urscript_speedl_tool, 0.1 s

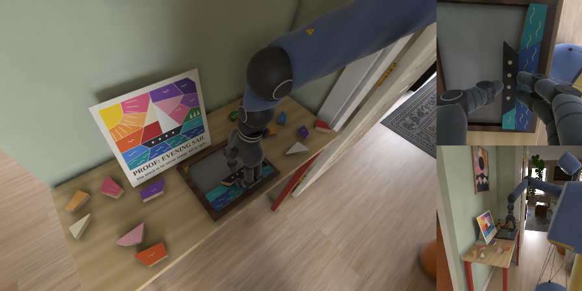R 100 573 331, -1 100 -1, 59 0 -81, 19, tips 0 -21 176, 15 20 178, -15 21 178. Base. Camera 629, 5 80 60, 100 -7 0

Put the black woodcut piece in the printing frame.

speedl(in_tool([0.000, -0.004, 0.017, 0.00, 0.00, 0.00]), a=5)
rq_move(248)
set_thumb([0.000, 0.000, 0.000])
set_index([0.000, 0.000, 0.000])
set_middle([0.000, 0.000, 0.000])
set_base([0.000, 0.000, 0.00])
